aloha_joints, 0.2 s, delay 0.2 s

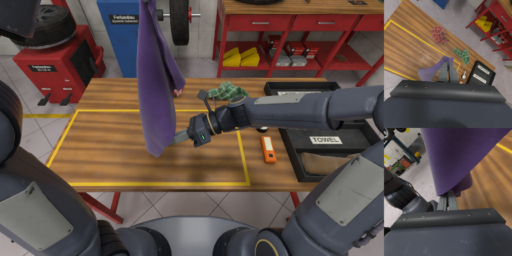R joints -3 24 17 117 56 51 -92, 347 66 170, -15 91 -40, 89 -5 -45, 3. L joints -40 22 8 38 -38 103 56, 468 89 506, 53 -5 -84, 39 -87 30, 4. Torso joints 430. Base. Head 0 52. Camera 47 0 617, 61 0 -79, 0 -100 0
[-0.702, 0.388, 0.141, 0.672, -0.666, 1.799, 0.974, 0.03, -0.049, 0.424, 0.290, 2.041, 0.981, 0.883, -1.604, 0.03, 0.430, 0.000, 0.000, 0.000, 0.001, 0.909]

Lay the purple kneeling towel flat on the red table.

[-0.616, 0.419, 0.130, 0.641, -0.628, 1.716, 0.950, 0.00, -0.153, 0.331, 0.295, 2.083, 1.004, 0.791, -1.323, 0.00, 0.430, 0.000, 0.000, -0.001, 0.002, 0.909]
